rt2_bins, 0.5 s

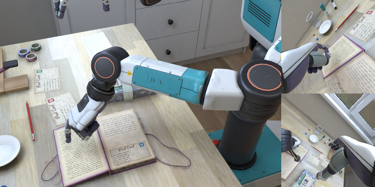R 635 15 337, 0 0 -100, 100 0 0, 93, tips 15 -10 122, 21 103 119, 4 105 123, -13 105 119, -28 101 98. L 679 179 69, -18 12 -98, -98 0 18, 0, tips 33 -78 95, 28 -110 116, 6 -29 74, -8 -26 69, -19 -29 64. Camera 741 731 708, -25 -70 -67, -94 34 0

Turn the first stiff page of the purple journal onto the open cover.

0 128 129 128 128 128 128 0 128 128 128 128 128 128 128 128 128 128 128 128 128 128 128 43 134 152 115 166 131 255 128 128 128 128 128 128 128 128 128 128 128 128 128 128 128
